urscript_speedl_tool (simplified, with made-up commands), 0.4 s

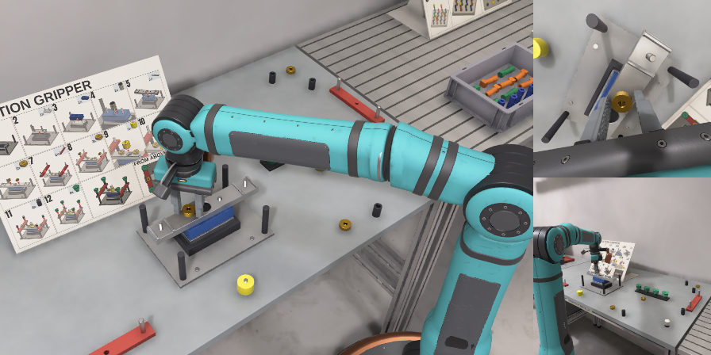R -118 923 807, 1 100 0, -98 1 17, 34. Base. Camera 1031, 3 72 70, 100 -4 0

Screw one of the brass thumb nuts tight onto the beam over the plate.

speedl(in_tool([-0.001, -0.001, -0.001, 0.00, 0.00, -2.00]), a=5)
rq_move(175)
set_base([0.000, 0.000, 0.000])
